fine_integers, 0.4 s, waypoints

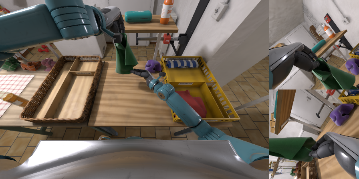R 508 9 191, 26 96 14, 88 -18 -43, 0, tips 14 38 126, 20 51 126, 4 50 127. L 533 60 387, 48 -19 -86, -84 20 -51, 3, tips 17 -40 123, 22 -58 125, 4 -58 125. Base. Head 0 57. Camera 127 0 581, 54 0 -84, 0 -100 0
50833,946,19103,-13935,-6337,-11256,0,1396,3842,12562,1956,5135,12587,411,4958,12651,53277,5968,38708,-17062,22059,-6698,330,1727,-3977,12255,2174,-5800,12532,386,-5814,12513,0,0,0,8,10002

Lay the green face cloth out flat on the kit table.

51145,-3545,19563,-16682,-10651,-9499,32,1668,6223,11684,1959,3546,12002,460,4170,12244,55246,8634,34661,-21542,19447,-4882,0,1746,-5257,11758,2048,-4711,12096,406,-5255,12289,1,-8,0,13,9997
